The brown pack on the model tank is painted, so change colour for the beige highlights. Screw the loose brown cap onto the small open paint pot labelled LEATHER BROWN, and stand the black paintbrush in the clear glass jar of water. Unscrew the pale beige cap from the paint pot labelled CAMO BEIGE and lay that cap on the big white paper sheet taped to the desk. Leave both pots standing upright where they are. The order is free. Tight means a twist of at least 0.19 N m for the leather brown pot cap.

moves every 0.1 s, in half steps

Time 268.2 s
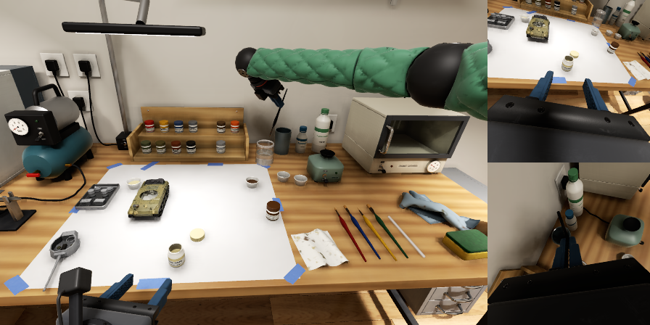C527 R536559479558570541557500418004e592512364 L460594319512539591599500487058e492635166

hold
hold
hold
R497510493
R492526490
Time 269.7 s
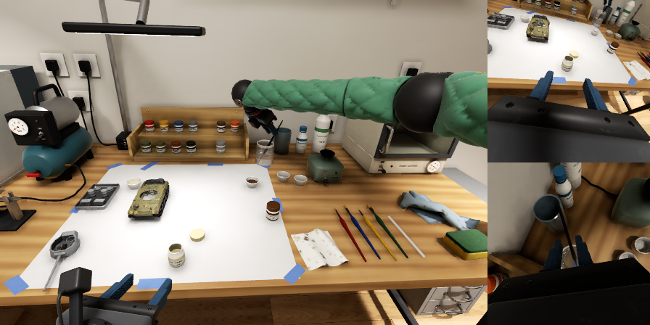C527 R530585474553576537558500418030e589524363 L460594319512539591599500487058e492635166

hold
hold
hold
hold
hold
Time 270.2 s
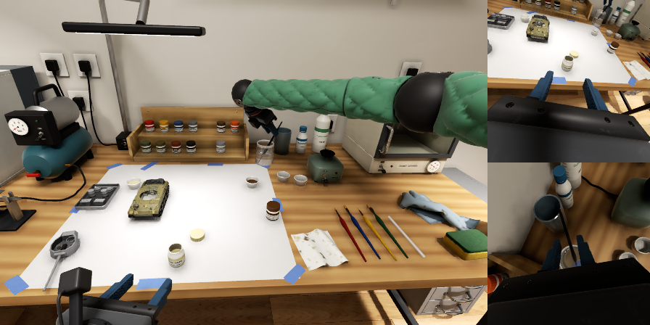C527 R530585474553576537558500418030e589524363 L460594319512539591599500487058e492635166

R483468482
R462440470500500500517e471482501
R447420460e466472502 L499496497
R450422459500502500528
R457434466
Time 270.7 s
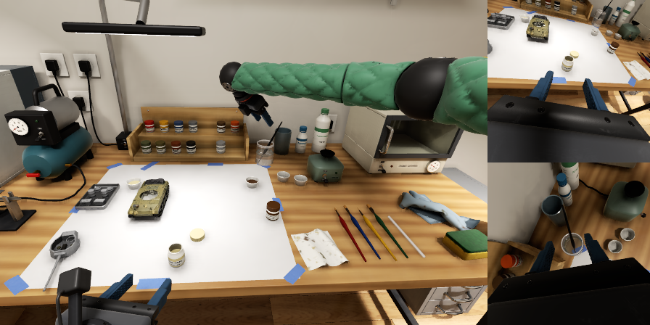C527 R520570467553576537557500418058e588518363 L460594319512539591599500487058e492635166

R472454478
R487476487
hold
hold
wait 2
R498494496
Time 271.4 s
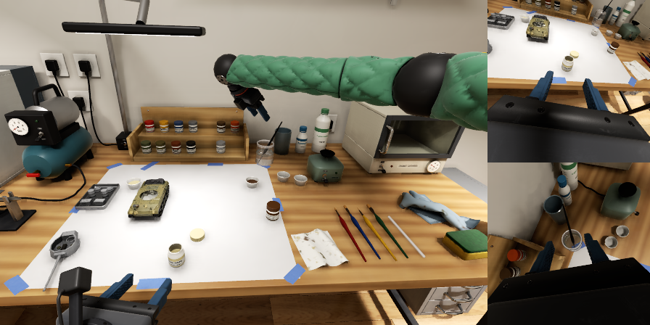C527 R517566465553576537557500418058e586516363 L460594319512539591599500487058e492635166

R498494496
hold
hold
hold
hold
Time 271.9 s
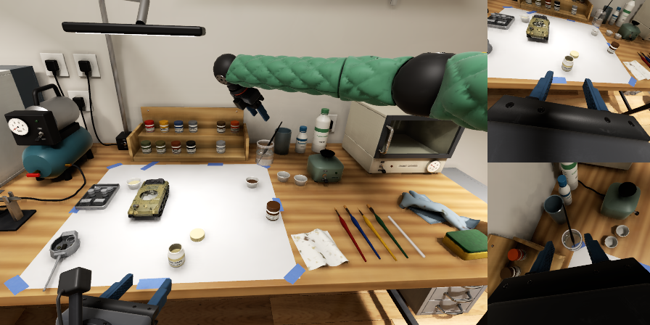C527 R517566465553576537557500418058e586516363 L460594319512539591599500487058e492635166

hold
hold
hold
hold
hold
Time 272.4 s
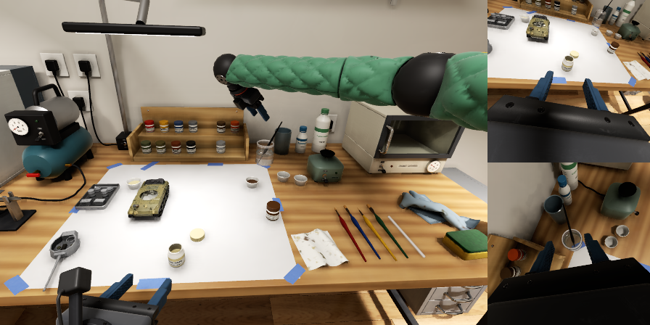C527 R517566465553576537557500418058e586516363 L460594319512539591599500487058e492635166

done
